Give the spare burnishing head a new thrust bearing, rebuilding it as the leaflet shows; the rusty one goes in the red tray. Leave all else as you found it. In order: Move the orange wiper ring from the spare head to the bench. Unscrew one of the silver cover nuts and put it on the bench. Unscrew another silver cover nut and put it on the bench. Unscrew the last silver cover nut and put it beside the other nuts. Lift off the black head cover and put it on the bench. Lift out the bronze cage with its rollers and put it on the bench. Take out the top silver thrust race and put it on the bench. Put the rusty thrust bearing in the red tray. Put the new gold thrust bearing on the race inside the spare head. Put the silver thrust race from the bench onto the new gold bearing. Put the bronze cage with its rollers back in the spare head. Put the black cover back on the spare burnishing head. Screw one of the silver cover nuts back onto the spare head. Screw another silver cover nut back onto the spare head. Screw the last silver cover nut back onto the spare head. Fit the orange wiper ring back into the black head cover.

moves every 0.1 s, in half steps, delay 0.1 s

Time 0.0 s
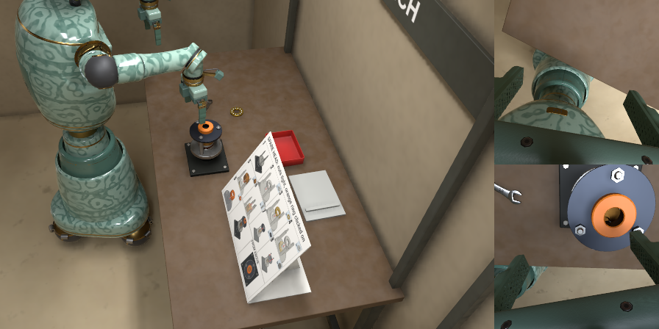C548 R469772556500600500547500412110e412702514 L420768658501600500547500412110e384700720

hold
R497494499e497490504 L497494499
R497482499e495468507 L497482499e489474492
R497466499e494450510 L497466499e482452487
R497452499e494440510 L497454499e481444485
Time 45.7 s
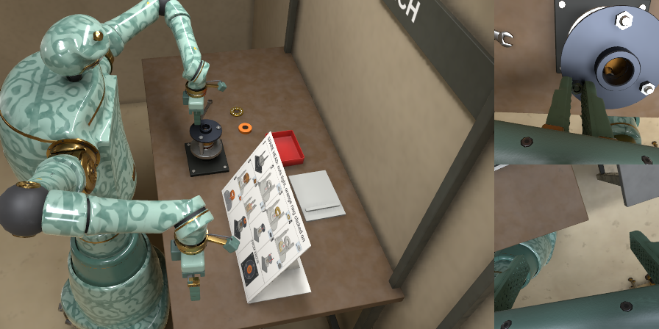C548 R483744387500600500512500401110e415668373 L471783556500600500524500403012e440705616

L499498498500424500500
L500496500499454498500
L500496500499478498500
hold
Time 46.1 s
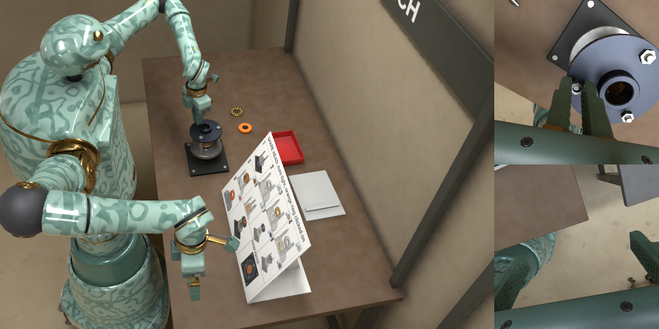C548 R483744387500600500512500401110e415668373 L471783555500600500560500420012e440703616

hold
hold
L500486500
L498472501
L502462508500502500500
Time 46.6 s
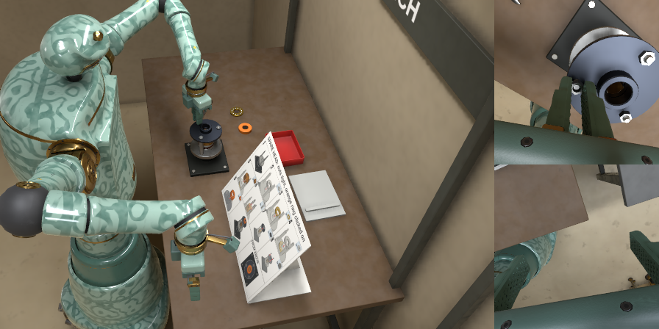C548 R483744387500600500512500401110e415668373 L471781555501600500560500420012e439701616

L510462520501506502500
L525474546501510502500
L538494568500516500500
L543524577500522500500
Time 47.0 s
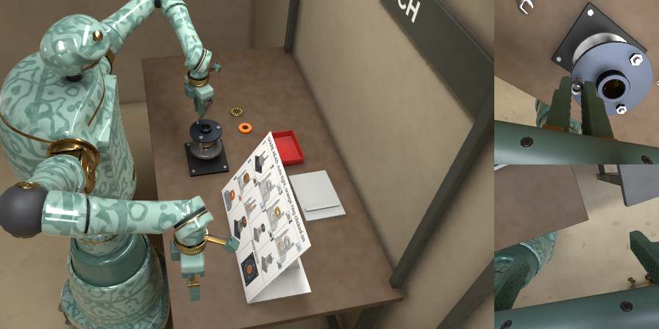C548 R483744387500600500512500401110e415668373 L475775562500600500555500417012e434701620

L539550574500524500500
L535574565502524499500
L530590556501526497500
L528598553501526497500
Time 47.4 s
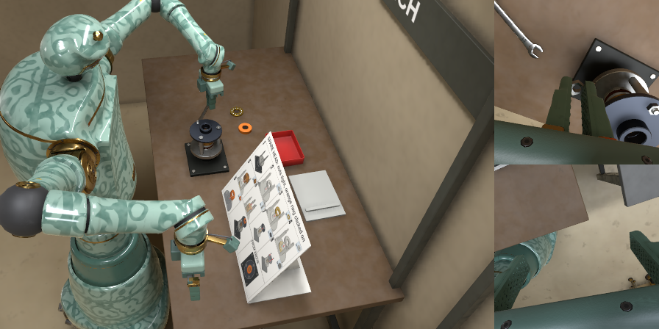C548 R483744387500600500512500401110e415668373 L483787577499600500540500408012e432711622

L527598549499524498500
L521600539499520498500
L515598526501514497500e518540487
L506580513501508497500
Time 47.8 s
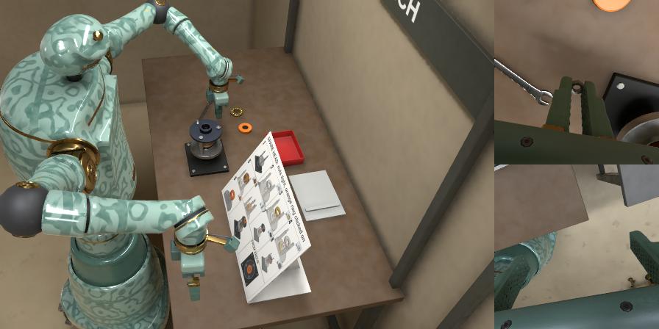C548 R483744387500600500512500401110e415668373 L488808587499600500524500403012e435721621

L502558504
L499540498
L499524498
L499512498
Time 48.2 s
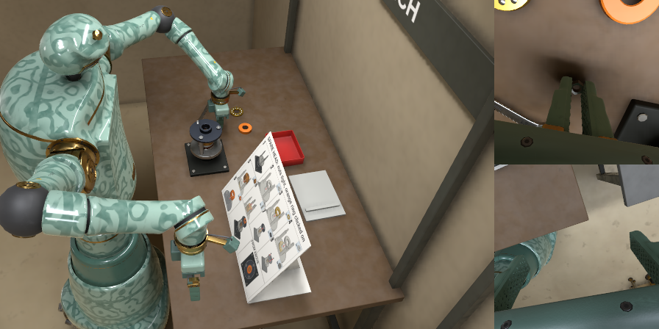C548 R483744387500600500512500401110e415668373 L489820588500600500522500402012e437725619

hold
hold
hold
L500500500500500500514
L500500500500500500510
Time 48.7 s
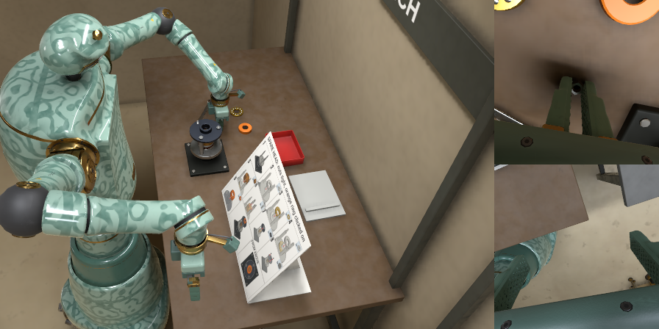C548 R483744387500600500512500401110e415668373 L489821588500600500522500402012e437726619

hold
hold
hold
hold
L500486500
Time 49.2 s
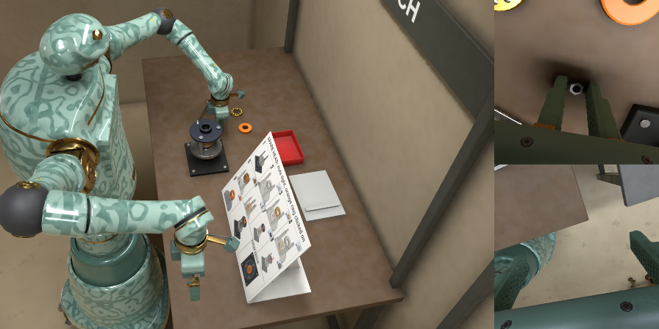C548 R483744387500600500512500401110e415668373 L489821588500600500522500402022e437726619

L500470500
L499446498
L496430493500506500500
L495428489500540500500
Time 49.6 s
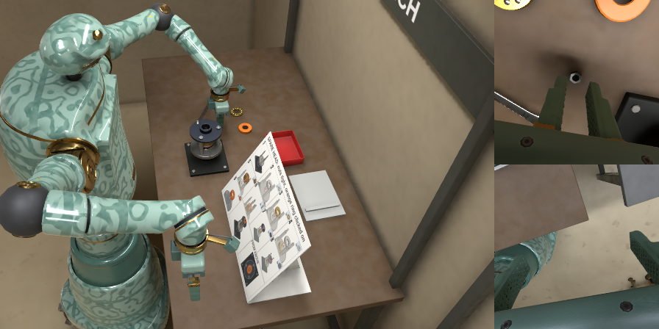C548 R483744387500600500512500401110e415668373 L489810587501600500521500402022e435721621

L494436483500576500500
L493442477501598502500
L492444470501606502500e502480499
L492446470500610500500e500478500
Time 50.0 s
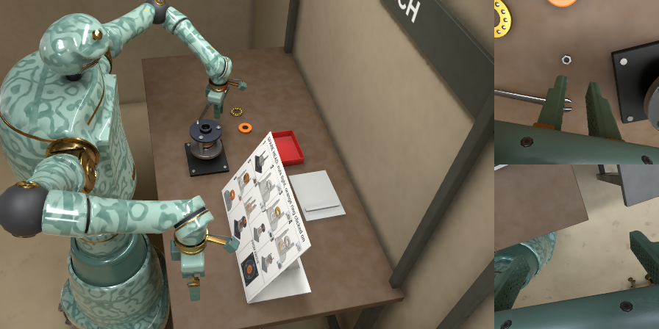C548 R483744387500600500512500401110e415668373 L488797583500600500456500410022e433716622

L492446470500610500500
L490446471500610500500
L492446470501608502500
L491446469501608502500
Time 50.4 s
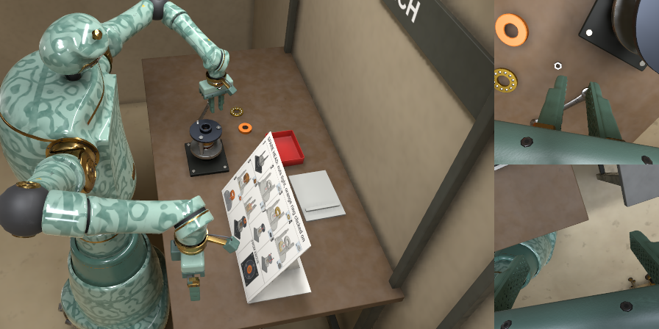C548 R483744387500600500512500401110e415668373 L486786576500600500404501471022e433713622

L491448464500610500500
L488456457498610501500
L485466452498608501500
L484480445500608500500e527496482
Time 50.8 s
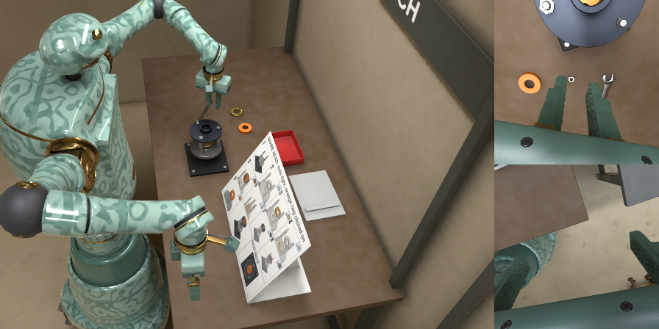C548 R483744387500600500512500401110e415668373 L483776567500600500414500550022e435712620

L484490441500610500500
L483496439500610500500
L483500439500608500500
L484502441500608500500
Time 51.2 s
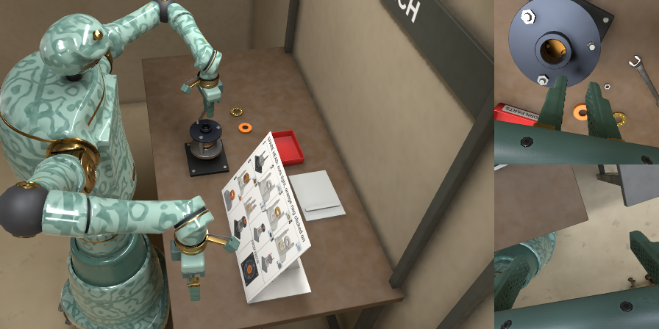C548 R483744387500600500512500401110e415668373 L480775554500600500478500598022e442713615

L484502441498610501500
L483502439498610501500
L484502441498604501500
L486512453500580500500
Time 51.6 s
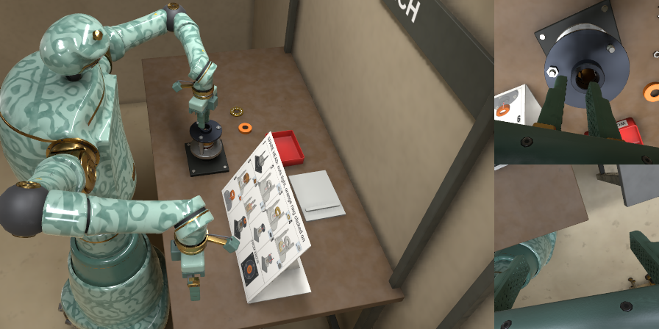C548 R483744387500600500512500401110e415668373 L477775541500600500555500583022e450718608

L491522469500552500500
L495528485498526501500
L498530496
L500526500499500498500
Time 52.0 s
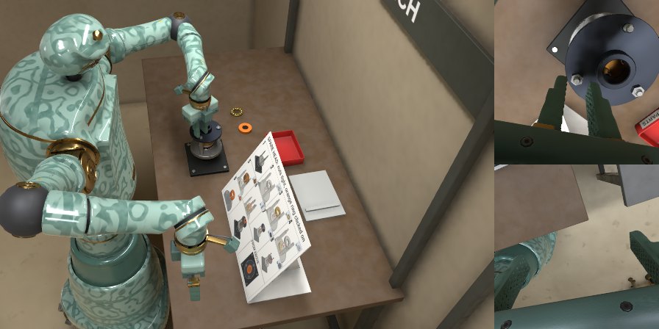C548 R483744387500600500512500401110e415668373 L476781537500600500574500567022e453723605

L500520500
L497512499
hold
hold
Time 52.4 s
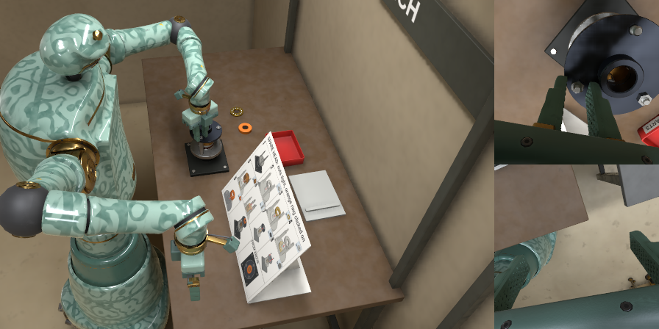C548 R483744387500600500512500401110e415668373 L475784537500600500574500567022e452726605

hold
L500498500500500500489
hold
L499498498500500500497
hold
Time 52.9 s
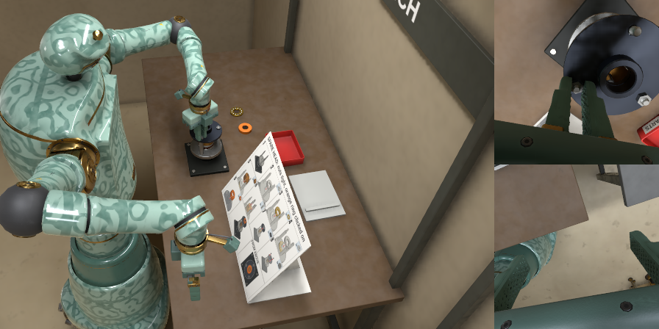C548 R483744387500600500512500401110e415668373 L476784537500600500574500567012e452725605

L499500498500488500494
L500500500500468500494
L500500500500452500494
L500502500500446500500
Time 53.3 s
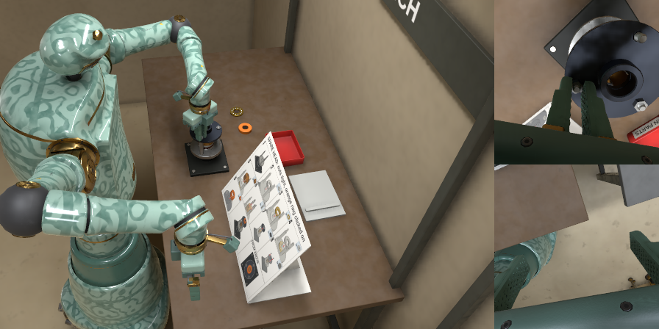C548 R483744387500600500512500401110e415668373 L476784537500600500559500581012e453724605

L500502500500432500500
L499502498500408500500
L499502498500392500500
L499502498500388500500
